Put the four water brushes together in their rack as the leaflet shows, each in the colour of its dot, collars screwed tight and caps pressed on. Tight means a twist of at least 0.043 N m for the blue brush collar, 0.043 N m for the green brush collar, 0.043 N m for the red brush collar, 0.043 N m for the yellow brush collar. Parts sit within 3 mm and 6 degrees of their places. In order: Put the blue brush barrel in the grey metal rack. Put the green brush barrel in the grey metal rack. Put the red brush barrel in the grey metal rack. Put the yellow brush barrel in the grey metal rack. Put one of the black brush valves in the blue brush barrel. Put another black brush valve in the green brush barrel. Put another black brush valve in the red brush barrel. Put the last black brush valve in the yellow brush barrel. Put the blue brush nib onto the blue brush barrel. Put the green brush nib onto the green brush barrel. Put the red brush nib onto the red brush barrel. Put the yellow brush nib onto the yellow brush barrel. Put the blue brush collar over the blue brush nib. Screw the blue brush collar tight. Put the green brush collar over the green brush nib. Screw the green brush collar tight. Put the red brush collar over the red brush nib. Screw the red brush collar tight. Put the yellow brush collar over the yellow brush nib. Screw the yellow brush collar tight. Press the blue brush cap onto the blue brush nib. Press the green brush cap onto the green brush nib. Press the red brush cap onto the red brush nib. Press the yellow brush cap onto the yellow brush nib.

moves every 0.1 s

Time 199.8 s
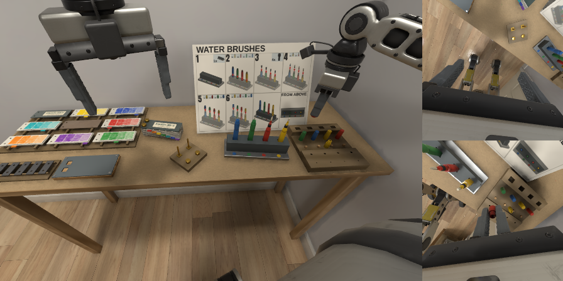C545 R571573351500600500557500582014e612532293 L465541314500600500591500541110e411506270

R464489498500482500500e487503521
R463490497500482500500
R462492497500482500500
R462497498500482500500
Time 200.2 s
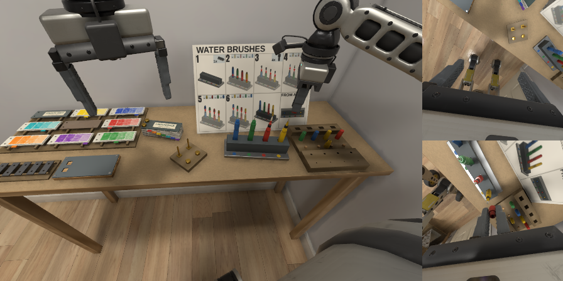C545 R555569350500600500532500595014e605534302 L465541314500600500591500541110e411506270

R464501498500482500500
R473504498500486501500
R483506499500491501500
R493505499
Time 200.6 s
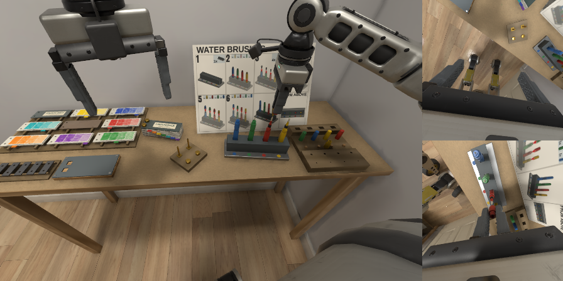C545 R543570349500600500512500599014e599536309 L465541313500600500591500541110e411506269

R498503500500499500500
R500501500
hold
hold
R500502500
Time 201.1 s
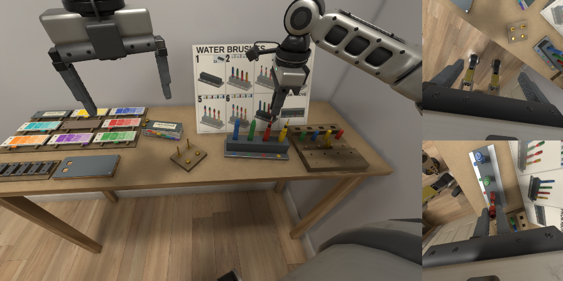C545 R542571349500600500511500599014e599537309 L465541314500600500591500541110e411506269

R500505500
R500506500
R500506500
R500505500
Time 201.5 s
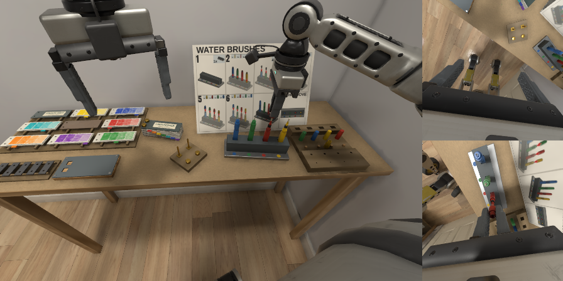C545 R542573349500600500511500599014e599537308 L465541314500600500591500541110e411506269

R500505500
R500506500
R500506500
R500506500
